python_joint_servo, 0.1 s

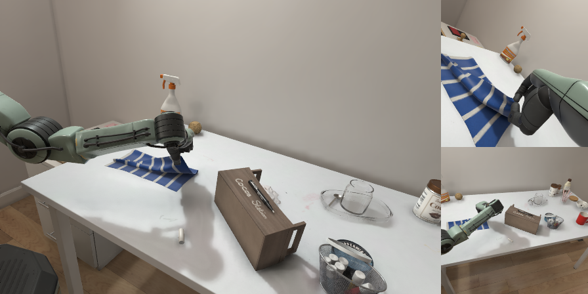R joints 19 48 60 53 -97 -79, 769 -46 77, 18 23 -96, 31 91 27, 0, tips 22 48 127, 25 66 129, 8 54 75, -13 51 67. Torso joints 459. Camera 619 -789 510, 33 83 -44, 94 -31 12
arm.servo_j([0.333, 0.844, 1.053, 0.932, -1.695, -1.373])
arm.gripper.move(0.000)
arm.move_thumb(0.022, 0.048, 0.127)
arm.move_index(0.025, 0.066, 0.129)
arm.move_middle(0.008, 0.054, 0.075)
arm.move_ring(-0.013, 0.051, 0.067)
torso.move(0.459)

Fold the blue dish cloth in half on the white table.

arm.servo_j([0.399, 0.858, 0.927, 0.999, -1.696, -1.530])
arm.move_thumb(0.023, 0.053, 0.125)
arm.move_index(0.025, 0.062, 0.127)
arm.move_ring(-0.013, 0.051, 0.068)
